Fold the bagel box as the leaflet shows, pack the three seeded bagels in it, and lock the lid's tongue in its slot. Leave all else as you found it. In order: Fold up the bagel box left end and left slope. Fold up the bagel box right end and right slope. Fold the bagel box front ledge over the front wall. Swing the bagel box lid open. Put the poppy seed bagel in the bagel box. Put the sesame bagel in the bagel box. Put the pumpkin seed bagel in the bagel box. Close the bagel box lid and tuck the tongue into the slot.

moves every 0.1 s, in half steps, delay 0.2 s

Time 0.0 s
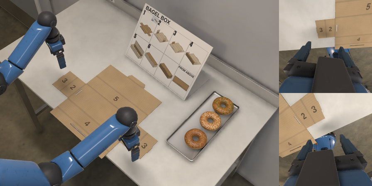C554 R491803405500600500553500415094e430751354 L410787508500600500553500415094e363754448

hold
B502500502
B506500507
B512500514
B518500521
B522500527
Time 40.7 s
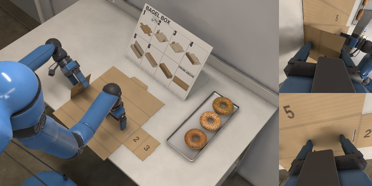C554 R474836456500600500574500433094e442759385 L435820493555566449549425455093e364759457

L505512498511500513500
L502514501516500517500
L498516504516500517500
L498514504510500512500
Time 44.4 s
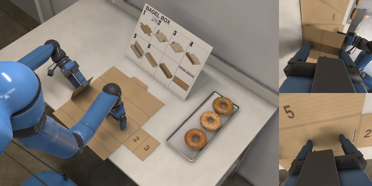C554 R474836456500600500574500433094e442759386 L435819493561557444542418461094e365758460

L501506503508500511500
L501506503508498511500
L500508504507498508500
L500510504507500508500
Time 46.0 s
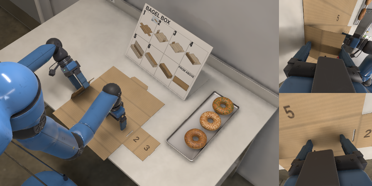C554 R474836456500600500574500433094e442759386 L435820493554568450550427453094e365758457

L499522506513498514500
L499520506511498513500
L500516504508500511500
L500518504507500508500
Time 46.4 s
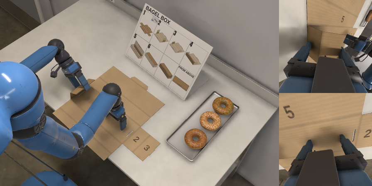C554 R474836456500600500574500433094e442759386 L435823493548576456556435448094e365759455

L498520504509498509496
L498520504510498512500
L501518503511500513489
L501516503514500516500
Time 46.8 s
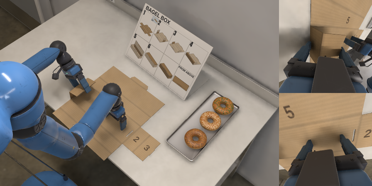C554 R474836456500600500574500433094e442759386 L435826493543581461560442445094e365759453

L498514504517500518488
L498512504517500518500
L499512502517500518490
L498512504519500519500
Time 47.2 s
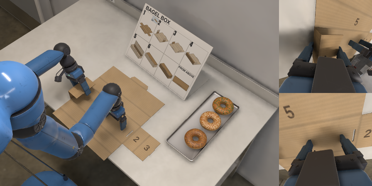C554 R474836456500600500574500433094e442759386 L435829494532590471566457439077e366760451

L499510502517500518500
L499508502510500512500
hold
hold
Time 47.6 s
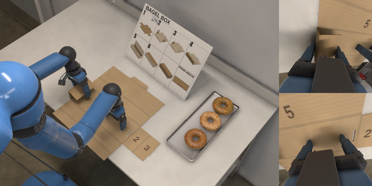C554 R474836456500600500574500433094e442759386 L434831494519597483571475434068e367760449

hold
hold
hold
hold
hold
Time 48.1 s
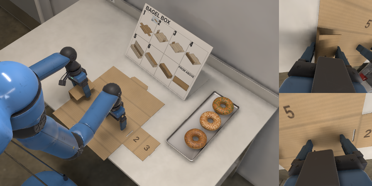C554 R474836456500600500574500433094e442759386 L434832494518597483571475434068e367760449

L500506504507500508494
L497510505516500517486
L496510507517500518500
L494512508516500517480
L494510508511500513500
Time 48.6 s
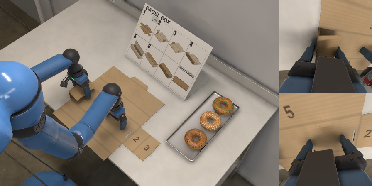C554 R474836456500600500574500433094e442759386 L434833495510599491573486433068e368760449

L494508506507500508490
L494506506503500504490
L494504508500500500490
L494502506497500496490
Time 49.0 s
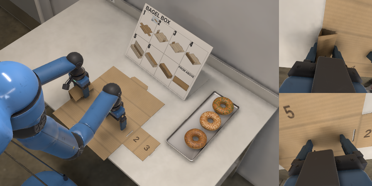C554 R474836456500600500574500433094e442759386 L432835496502600498573497432046e370759449

L494498506496500495490
L496496507493500492493
L496496507493500492500
L498498504496500495500
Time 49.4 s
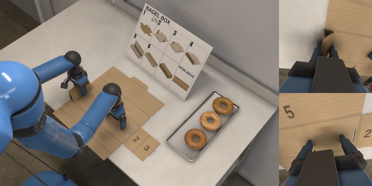C554 R474836456500600500574500433094e442759385 L431835497505600496573494432028e369759449

hold
hold
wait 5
L496498503494500494495
L494496503490500490492
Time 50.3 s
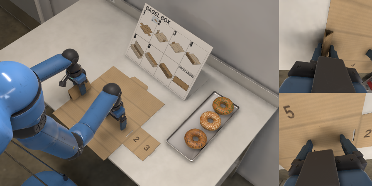C554 R474836456500600500574500433094e442759386 L430834498508599493573489433028e368760449

L495496504490500490500
L497496505491500491500
L498498504494500494500
L498500504
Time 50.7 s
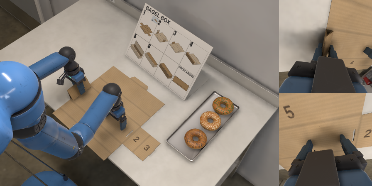C554 R474836456500600500574500433094e442759386 L429833498514598487572481433020e367760450

L498502504
L498502504
L498504504
L498504504
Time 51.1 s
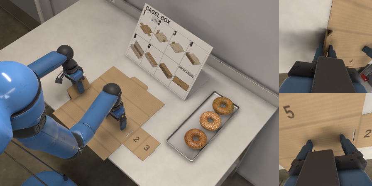C554 R474836456500600500574500433094e442759386 L429833499517597484572477434020e366760450

L498504504
L498504504
L499506502
L499506502
